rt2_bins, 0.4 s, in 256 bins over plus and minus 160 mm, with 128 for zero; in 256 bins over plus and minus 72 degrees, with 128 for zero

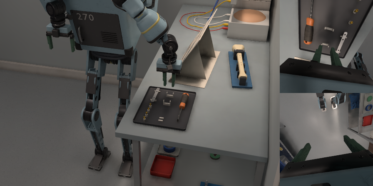R 278 -110 203, 0 0 -100, 0 100 0, 110. L 291 441 91, -1 1 -100, 3 -100 -1, 28. Base. Camera 1792 782 1060, -79 -26 -55, -29 96 -2

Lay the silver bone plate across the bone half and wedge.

0 128 128 128 128 128 128 0 129 82 123 128 128 126 191 128 128 128
